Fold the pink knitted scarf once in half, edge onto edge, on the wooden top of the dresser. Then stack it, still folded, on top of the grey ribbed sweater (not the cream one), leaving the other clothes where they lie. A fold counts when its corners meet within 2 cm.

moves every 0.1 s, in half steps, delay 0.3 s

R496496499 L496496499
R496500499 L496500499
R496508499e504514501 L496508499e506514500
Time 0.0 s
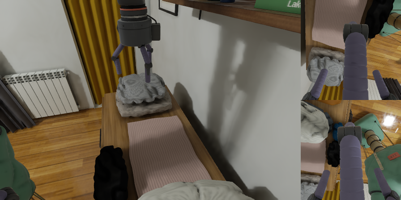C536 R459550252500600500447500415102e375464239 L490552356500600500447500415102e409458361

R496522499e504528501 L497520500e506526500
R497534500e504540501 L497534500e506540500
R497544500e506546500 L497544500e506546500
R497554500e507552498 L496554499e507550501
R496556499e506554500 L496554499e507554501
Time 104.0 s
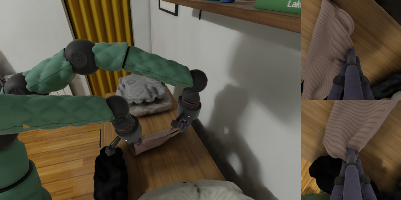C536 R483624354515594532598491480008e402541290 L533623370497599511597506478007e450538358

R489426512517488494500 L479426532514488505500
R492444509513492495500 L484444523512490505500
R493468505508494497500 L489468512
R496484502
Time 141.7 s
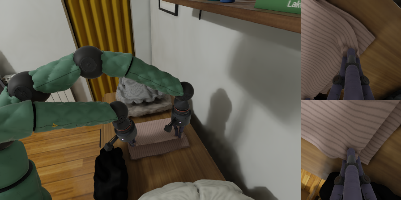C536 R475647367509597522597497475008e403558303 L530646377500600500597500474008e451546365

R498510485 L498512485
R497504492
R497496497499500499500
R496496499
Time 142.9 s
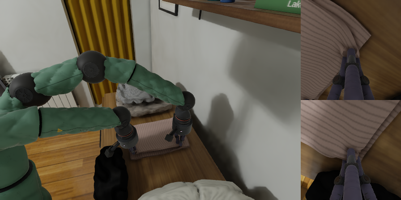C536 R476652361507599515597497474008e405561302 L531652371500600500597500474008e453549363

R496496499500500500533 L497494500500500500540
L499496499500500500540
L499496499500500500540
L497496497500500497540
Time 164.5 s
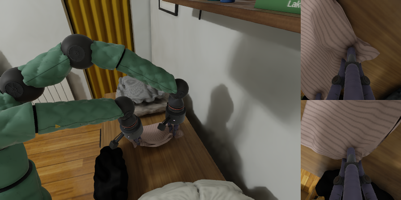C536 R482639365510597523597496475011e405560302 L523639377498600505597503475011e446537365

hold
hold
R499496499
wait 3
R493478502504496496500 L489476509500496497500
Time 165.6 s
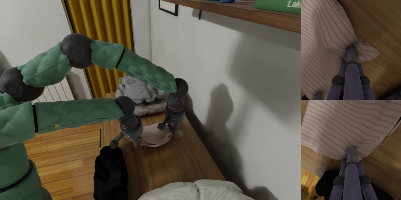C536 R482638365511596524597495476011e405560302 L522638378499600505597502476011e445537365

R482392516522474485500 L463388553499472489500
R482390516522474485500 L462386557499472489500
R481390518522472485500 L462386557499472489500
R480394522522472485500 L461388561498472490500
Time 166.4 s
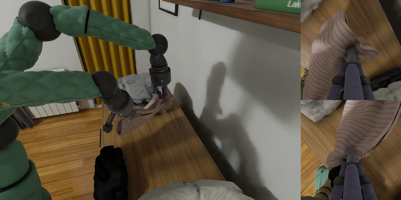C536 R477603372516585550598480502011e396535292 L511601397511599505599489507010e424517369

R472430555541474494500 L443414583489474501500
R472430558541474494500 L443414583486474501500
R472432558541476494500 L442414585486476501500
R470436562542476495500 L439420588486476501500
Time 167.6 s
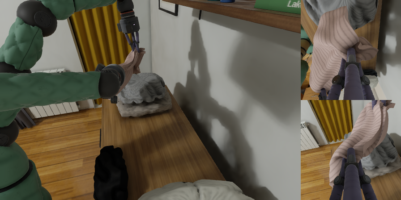C536 R462573406490526596588457520010e397539296 L479564445516598492583491555010e413517383

R474526573535488494500 L446520583496478486500
R493548553521498489500 L475544561496484486500
R510566531506508484500 L505562537496492486500
R526574513496516480500 L529574516497496489500
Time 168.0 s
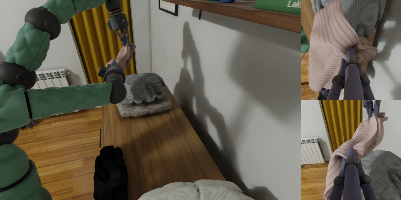C536 R456574422479501598585451518010e400557307 L467565464524597492573487567010e410523393

R537576504489520479500 L541576505
R540576501488520478500 L545574501501500496500
R541572499486522477500 L548574500
R541572499486522477500 L547570499501502499500
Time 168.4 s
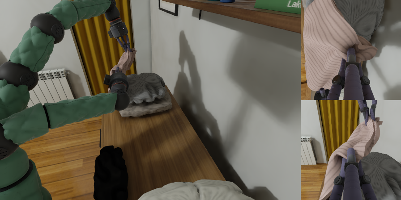C536 R460586428484499599581442512010e401574313 L468576471532594491569484571010e409528398

R541566497483522477500 L547566496500502500500
R541560491482522478500 L546560493
R539550487481520480500 L546552488501500501500
R539546484481520480500 L546546485502500504500
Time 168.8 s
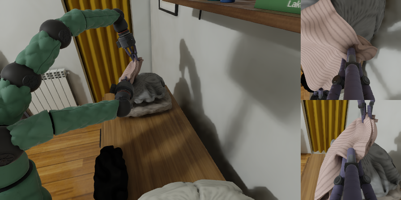C536 R468600429497508600573432508010e402579313 L477590471532594491569483570010e413533400

R539542481481520480500 L546544482502500504500
R540542480481520480500 L547544481502500504500
R540540480479520481500 L546542482502500504500
R540542480479520481500 L547542481502500504500
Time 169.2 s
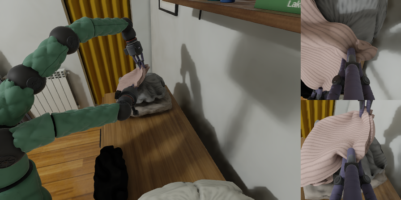C536 R476610427511519598565425508010e402581313 L486600469530595491570485570010e418538401

R539542481481520480500 L546542482502500504500
R535538483482518481500 L543538482503500503500
R528530484485514484500 L535532486503500503500
R516518488489510488500 L521520489
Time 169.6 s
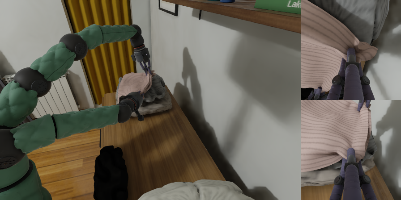C536 R485618424525529592557419510010e402582313 L496609466527596491571486569010e424545402

L508508494
hold
R493498496
hold
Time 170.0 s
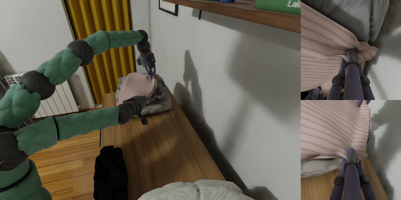C536 R490624422535534587551415513010e402585314 L502615464525597493571487569010e429551401

R493498496500500500533
hold
hold
L496500496
hold
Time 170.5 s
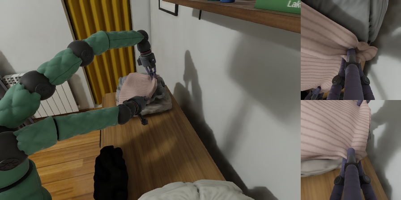C536 R490624421535534587551415513010e402585314 L502615464525597493571487569010e429551401

hold
R494496497
hold
hold
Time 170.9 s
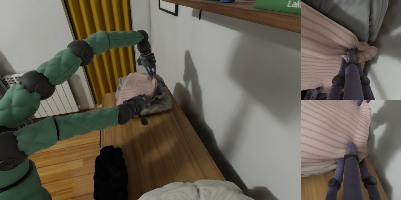C536 R490624421535534587551415513041e402585314 L502615464525597493571487569010e429551401

hold
hold
hold
R493494493
hold
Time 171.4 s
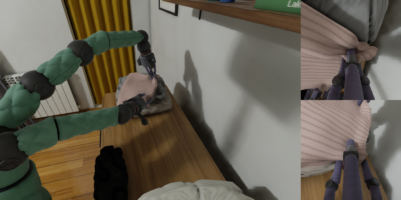C536 R490624422535534587551415513043e402585314 L502615464525597493571487569010e429551401

hold
R491498495
hold
hold
hold
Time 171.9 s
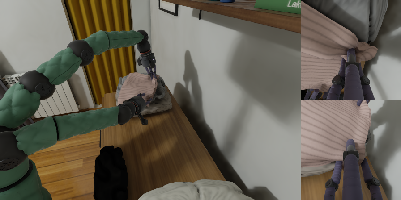C536 R490624421535534587551415513043e402585314 L502615464525597493571486569010e429551401

hold
R486492482e500470492
R481484467e501442482
R476476449e496432469
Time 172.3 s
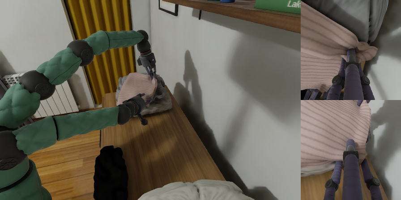C536 R490624421536534587551415513043e402584314 L502615464525597493571486569010e429551401

R473474443e485446462
R472476439e481456458
R473474440e478468459
R475480447e483478465
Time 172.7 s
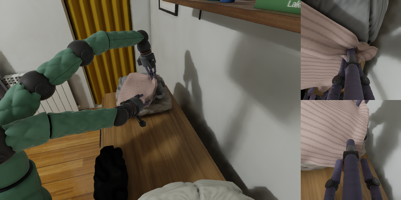C536 R488622415536534587551415512043e401575310 L502615464525597493571487569010e429551401

R480482460e482490473
R486488477
hold
hold
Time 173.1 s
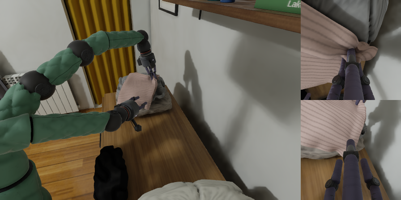C536 R484618406536534587550415512043e397567302 L502615464525597493571487569010e429551401

hold
hold
hold
hold
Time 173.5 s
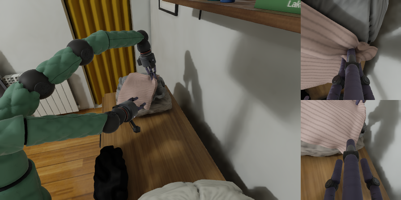C536 R483617404536534587551415513043e395567300 L502615464525597493571487569010e429550401

R499496499
R500496500
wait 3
R492492490495502506500 L496498502500498500500
R488488481489506515500e501464499 L495496509501496499500
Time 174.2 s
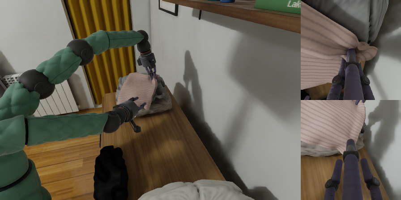C536 R483617404535534587551415513043e395567300 L502615464525597493571487569010e429550401

R486480471486508525500e501442493 L492494515503494500500
R483480465482510529500 L492492517504494498500
R484476461480510531500 L492490520506494500500
R482478460479512532500 L494492522507492498500
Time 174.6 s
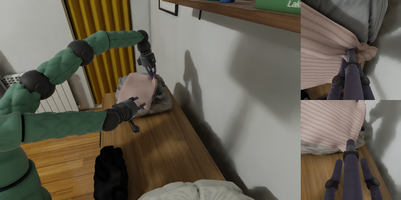C536 R482616402535539585556418515043e395563300 L502615465525597493570486570010e429551401

R480482460480512534500 L492492520507492498500
R481482461480512534505 L491492522507490498500
R484484464480514531500 L488492522506490500500
R486486468480516531510 L488494525506488500500
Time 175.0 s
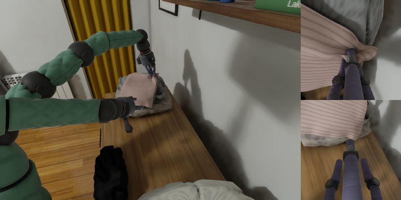C536 R480613395531555577572433519043e395550298 L502614469526597497568484572010e429552402

R487490472480518531500 L487496526506486500500
R489490474480518531514 L486496528507486498500
R489488474480518531500 L484498526506484500500
R489490474480518531504 L486496525506484500500
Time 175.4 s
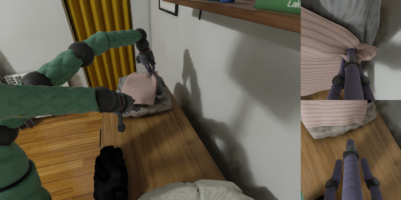C536 R477611389525569568585451519045e395542297 L500613473526597502563481575010e429553403

R489490474482518529500 L486494525506484500500
R490490475482518529500 L486496525506486500500
R490490478486516525503 L487496520506490500500
R492492482488512519500 L488496516503492500500
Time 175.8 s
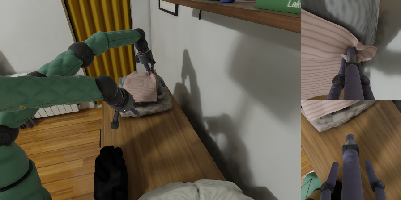C536 R476609385518581556594470513061e396541298 L498613478526596508556479580010e428554404

L490496508503494500500
hold
hold
hold
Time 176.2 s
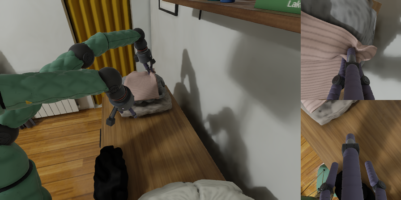C536 R475608381510588547599485506064e398544300 L497613482525596512551477583010e428555405

R496498499500500500500
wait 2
R496496499
L496496496
hold
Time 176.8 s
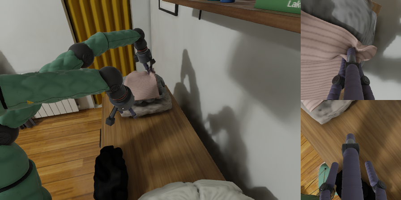C536 R475608381510588547599486506064e398545300 L497613482525596513550476583010e428555405

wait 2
L497488492
L496480486501500501500
L499474483503500503500
L499476483502498504500
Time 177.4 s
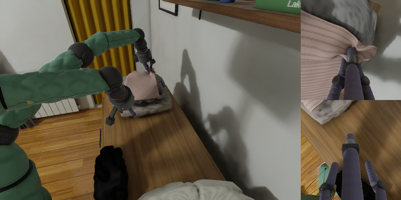C536 R475608381510588547599486506064e398545300 L497613482525596513550476583010e428554405

L499484489
L498492493
hold
hold
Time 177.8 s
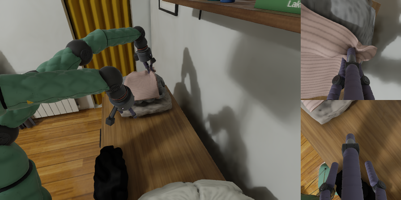C536 R475608381510588547599486506064e398545300 L497610480523596514551476583010e428551403

hold
L494496497501500499510
hold
hold
hold
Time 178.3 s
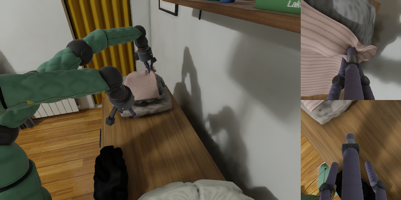C536 R475608381510588547599486506064e398545300 L497609479522597514550477583010e428551403

hold
hold
hold
hold
